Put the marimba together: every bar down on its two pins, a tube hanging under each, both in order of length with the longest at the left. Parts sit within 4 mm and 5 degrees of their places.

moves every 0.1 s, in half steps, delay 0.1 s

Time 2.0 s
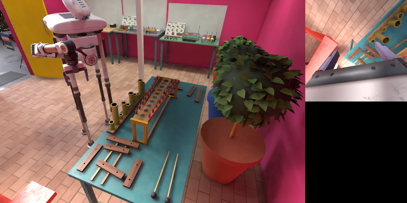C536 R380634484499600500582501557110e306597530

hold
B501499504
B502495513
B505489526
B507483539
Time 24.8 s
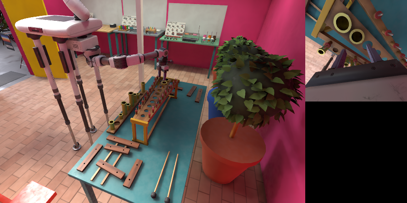C536 R521667570500600500556500417067e446612522

R382492468
R379512466
R382532468
R386544469501502502500
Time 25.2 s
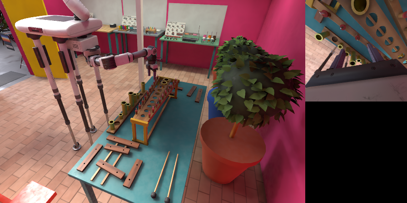C536 R498665564501600500557499418067e428608507

R390554469
R393560471
R395564472498500501500
R402562475
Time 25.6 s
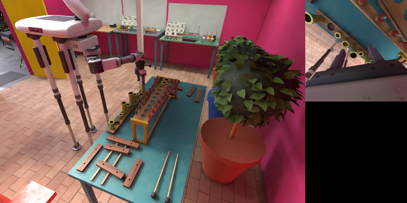C536 R474675558501600500556499417067e409611497

R418552479
R438544484e441526483
R464538489
R484534496
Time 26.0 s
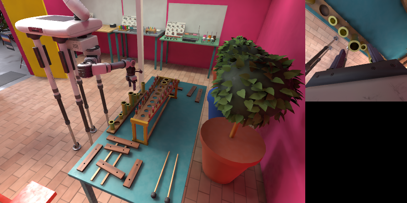C536 R457686553501600499556499417067e393616491

R496522499
R500508500
hold
hold
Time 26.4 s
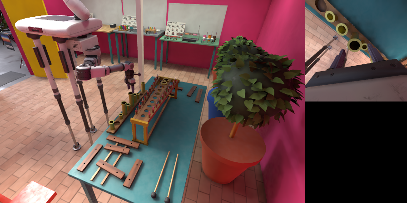C536 R455691553501600499556499417067e392618491

R499514502
R495528503
R493536504
R495538503
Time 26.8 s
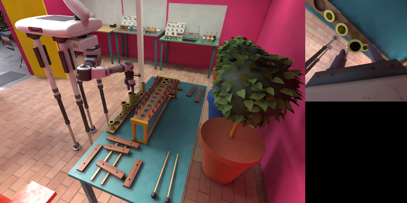C536 R454694553500600499556499417067e393620491

R499536502
R501530502
R500518500
R500506500
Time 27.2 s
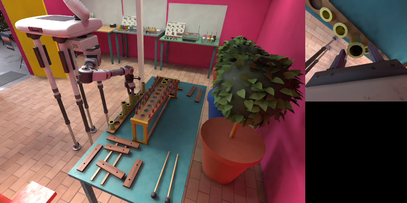C536 R454701554500600499556499417067e394623491

hold
R500500500500500500470
R500500500
hold
hold
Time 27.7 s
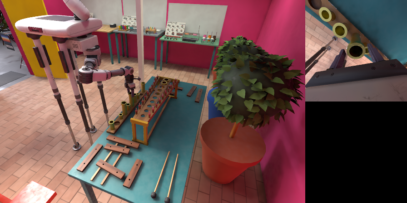C536 R454702554500600499556499417065e394624491

hold
hold
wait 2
R500480500
R500456500
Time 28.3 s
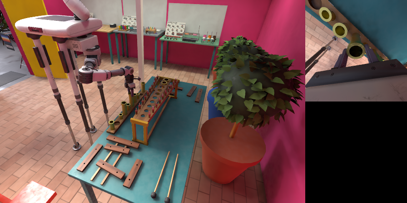C536 R454702554500600499556499417050e394624491

R504430499
R508410500
R523392502
R538380502e518452512
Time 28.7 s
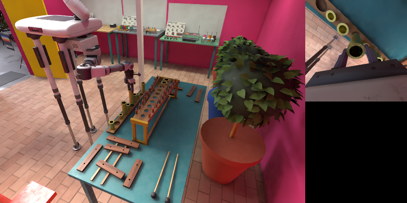C536 R455689554500600499556499417050e392616491

R553376504e534452518
R564380506
R574384505
R580390505502500499500
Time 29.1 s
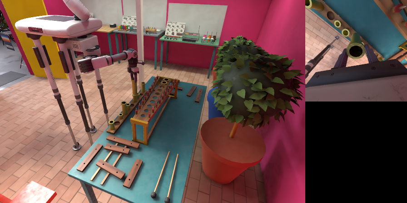C536 R465664554500600499556499417050e398606495

R586396506
R591400507
R600408508
R606422509
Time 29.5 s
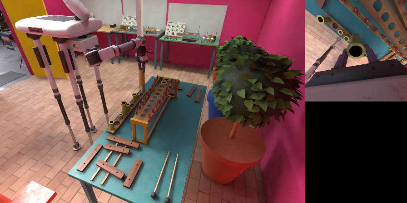C536 R483642555500600500556500417050e412596503

R610450508
R610476508
R607510506
R603534505
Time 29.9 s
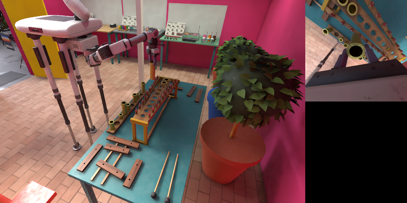C536 R505630557500600500556500417050e429592515

R586546504500500500500
R563544504
R533544501
R510542499
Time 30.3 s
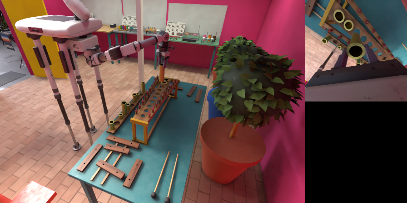C536 R523637558500600500556500417050e442597524

R499528498
hold
hold
hold
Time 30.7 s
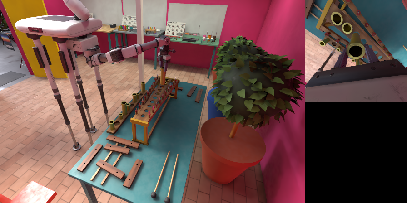C536 R524643558500600500556500417050e443600524

R498510501
R498522501
R498528501
R500526500
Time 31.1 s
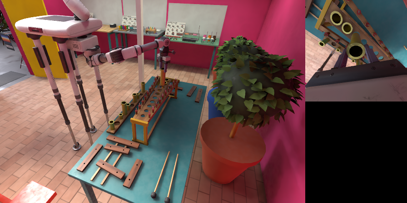C536 R524646558500600500556500417050e443601523

R500528500
R500532500
R500550500
R501572502
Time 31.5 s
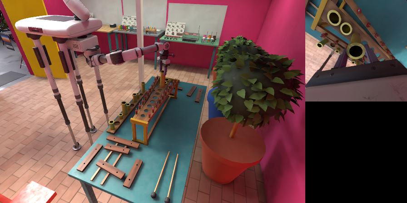C536 R524652558500600500556500417050e443604522

R501594502
R500604500
R500598500
R500582500499500498500
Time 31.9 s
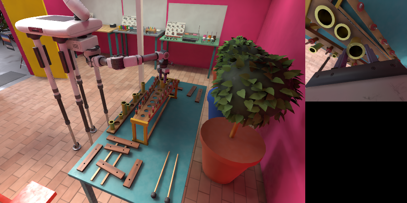C536 R524672558500600500556500417050e443612519

R500556500
R500536500
R500516500
hold
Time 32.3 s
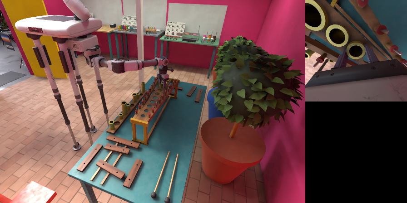C536 R524683558501600499556499417050e444618518

hold
R501500502500500500514
R501500502500500500509
hold
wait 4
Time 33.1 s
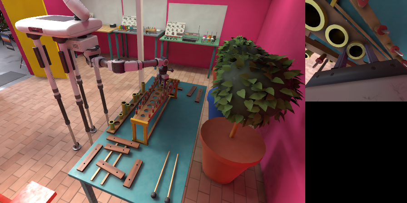C536 R524683558501600499556499417057e444619518

hold
R499498498
R499484498
R499468498
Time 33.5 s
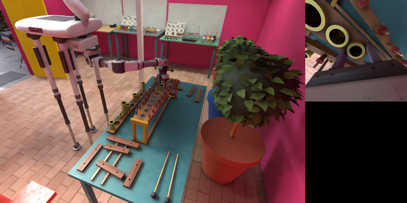C536 R524683558501600499556499417059e444619518

R495448497
R486436493500500500506
R467434484
R446442475
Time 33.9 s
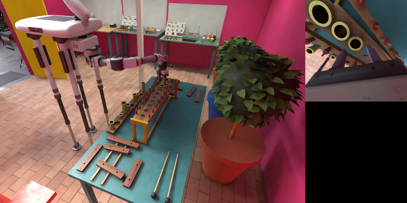C536 R522672557501600499556499417059e442614517

R421456461
R400472452
R388492447
R384508446
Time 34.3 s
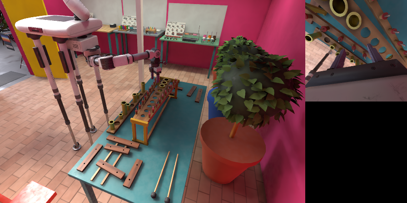C536 R504664549501600499556499417065e428608508

R386520446
R388530447
R391540449
R391550451
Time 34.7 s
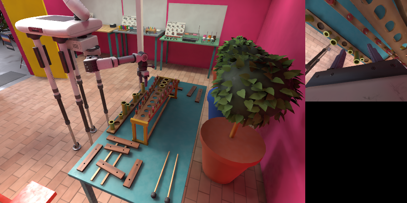C536 R481668538501600499556499417065e405608496

R396558451499500502500
R400562452e390536482
R403564454
R408562457
